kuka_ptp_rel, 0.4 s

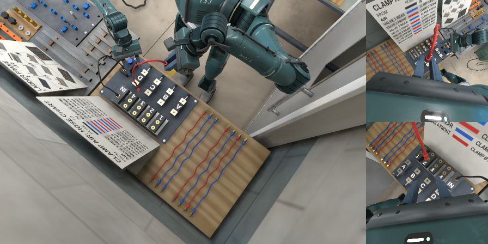R joints 81 48 -80 123 73 -60 22, 442 -61 243, 35 50 -79, 82 -57 0, 43. L joints 124 50 -77 107 113 -85 21, 417 130 516, 41 -42 -81, -71 -70 0, 14. Torso joints 483. Base. Camera 640 366 1208, -15 -12 -98, -62 79 0

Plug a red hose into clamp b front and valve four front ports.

R: PTP_REL {A1 0.02, A2 -1.31, A3 -0.07, A4 -0.85, A5 -0.37, A6 -0.22, A7 0.42}
R: GRIP(43.9)
L: PTP_REL {A1 -0.78, A2 0.36, A3 1.56, A4 2.11, A5 0.61, A6 2.21, A7 -1.39}
L: GRIP(0.0)
